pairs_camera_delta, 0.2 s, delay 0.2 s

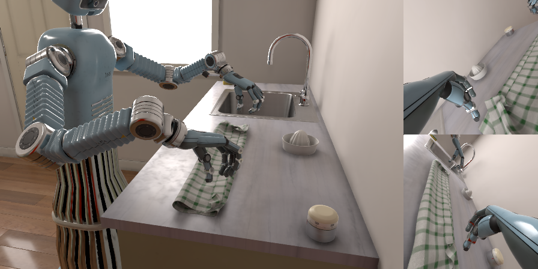R 37 97 782, 17 96 24, 79 -28 55, 31, tips 16 65 127, 25 112 127, 7 113 128, -11 113 122, -27 116 106. L 180 -105 1270, 2 93 36, -81 -19 55, 41, tips 16 -55 128, 25 -113 127, 6 -113 127, -11 -113 122, -28 -116 106. Camera 466, 0 -93 -37

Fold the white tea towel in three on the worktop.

R: position x=-1 y=+7 z=+7 rotation rx=-2.0 ry=-0.5 rz=-3.9 grip=-1 thumb thumb_x=+0 thumb_y=+0 thumb_z=+0 index index_x=+0 index_y=+0 index_z=+0 middle middle_x=+0 middle_y=+0 middle_z=+0 ring ring_x=+0 ring_y=+0 ring_z=+0 little little_x=+0 little_y=+0 little_z=+0 | L: position x=+4 y=+16 z=-14 rotation rx=+0.0 ry=-6.4 rz=-2.4 grip=-10 thumb thumb_x=+0 thumb_y=-9 thumb_z=-1 index index_x=+0 index_y=+1 index_z=+0 middle middle_x=+0 middle_y=+1 middle_z=+0 ring ring_x=+0 ring_y=+0 ring_z=+0 little little_x=+0 little_y=+0 little_z=+0
